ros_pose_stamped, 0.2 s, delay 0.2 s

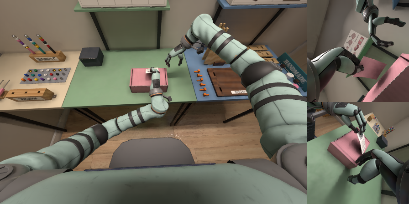R 578 -145 120, -1 -12 -99, 4 99 -12, 45, tips 13 11 104, 17 68 106, 3 68 105. L 514 -19 133, 90 23 -37, -40 8 -91, 0, tips 13 -35 104, 17 -45 105, 4 -43 105. Base. Camera 129 -4 546, 45 -2 -89, -4 -100 0
right_pose: {position: {x: 0.5778, y: -0.1454, z: 0.1200}, orientation: {x: -0.018, y: -0.998, z: 0.059, w: 0.002}}
right_gripper: {position: 0.0447}
right_thumb: {thumb_x: 0.0127, thumb_y: 0.0106, thumb_z: 0.1044}
right_index: {index_x: 0.0174, index_y: 0.0678, index_z: 0.1056}
right_middle: {middle_x: 0.0034, middle_y: 0.0680, middle_z: 0.1051}
left_pose: {position: {x: 0.5141, y: -0.0187, z: 0.1331}, orientation: {x: -0.608, y: 0.562, z: -0.303, w: 0.471}}
left_gripper: {position: 0.0000}
left_thumb: {thumb_x: 0.0132, thumb_y: -0.0349, thumb_z: 0.1042}
left_index: {index_x: 0.0171, index_y: -0.0449, index_z: 0.1046}
left_middle: {middle_x: 0.0040, middle_y: -0.0429, middle_z: 0.1051}
base: {forward: 0.0000, left: 0.0000, turn_left: 0.000}

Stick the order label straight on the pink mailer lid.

right_pose: {position: {x: 0.5777, y: -0.1453, z: 0.1201}, orientation: {x: -0.018, y: -0.998, z: 0.059, w: 0.002}}
right_gripper: {position: 0.0449}
right_thumb: {thumb_x: 0.0128, thumb_y: 0.0103, thumb_z: 0.1044}
right_index: {index_x: 0.0174, index_y: 0.0671, index_z: 0.1050}
right_middle: {middle_x: 0.0034, middle_y: 0.0685, middle_z: 0.1048}
left_pose: {position: {x: 0.5131, y: -0.0191, z: 0.1305}, orientation: {x: -0.600, y: 0.567, z: -0.296, w: 0.480}}
left_thumb: {thumb_x: 0.0135, thumb_y: -0.0413, thumb_z: 0.1016}
left_index: {index_x: 0.0174, index_y: -0.0406, index_z: 0.1035}
left_middle: {middle_x: 0.0041, middle_y: -0.0397, middle_z: 0.1035}
